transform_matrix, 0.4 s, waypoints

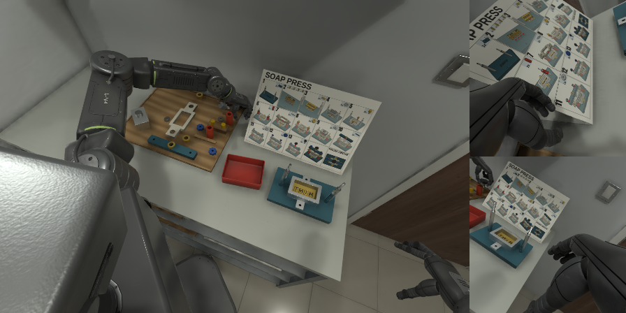R 542 -187 251, -10 26 -96, 72 68 12, 81, tips 13 -10 103, 18 89 104, 3 90 105, -11 90 102, -24 88 86. L 518 453 120, 0 -6 -100, -98 20 -1, 25, tips 13 -21 104, 20 -59 105, 5 -59 105, -8 -34 56, -17 -33 50. Base. Camera 187 -57 753, 29 47 -83, 88 -47 4
right matrix: -0.688 0.720 -0.096 0.542 0.679 0.685 0.264 -0.187 0.256 0.116 -0.960 0.251; gripper: 0.081; thumb: 0.013 -0.010 0.103; index: 0.018 0.089 0.104; middle: 0.003 0.090 0.105; ring: -0.011 0.090 0.102; little: -0.024 0.088 0.086
left matrix: -0.202 -0.979 0.001 0.518 -0.978 0.201 -0.060 0.453 0.059 -0.013 -0.998 0.120; gripper: 0.025; thumb: 0.013 -0.021 0.104; index: 0.020 -0.059 0.105; middle: 0.005 -0.059 0.105; ring: -0.008 -0.034 0.056; little: -0.017 -0.033 0.050
base: 0.000 0.000 0.000

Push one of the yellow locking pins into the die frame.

left matrix: -0.094 -0.996 0.000 0.433 -0.996 0.094 -0.008 0.557 0.007 -0.001 -1.000 0.067; gripper: 0.029; thumb: 0.013 -0.018 0.104; index: 0.020 -0.060 0.106; middle: 0.005 -0.060 0.105; little: -0.018 -0.033 0.051
